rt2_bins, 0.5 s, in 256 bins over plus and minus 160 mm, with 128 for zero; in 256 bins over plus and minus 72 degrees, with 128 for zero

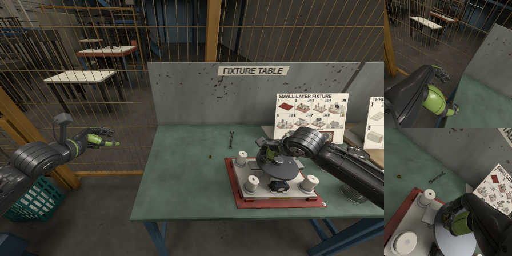R 488 -300 138, 0 -1 -100, 99 -12 0, 2, tips 14 38 124, 24 55 125, 5 56 125, -9 40 58, -21 39 53. L 517 304 233, 54 -61 -57, -74 -67 1, 63, tips 15 -8 124, 24 -86 126, 6 -86 125, -10 -40 66, -21 -39 59. Base. Camera 109 0 584, 80 0 -60, 0 -100 0

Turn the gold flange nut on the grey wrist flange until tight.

0 129 128 128 128 127 105 255 129 128 128 128 128 128 128 128 128 128 129 127 128 129 127 128 128 128 128 128 128 86 128 128 128 128 128 128 128 128 128 128 128 128 128 128 128 128 128 128
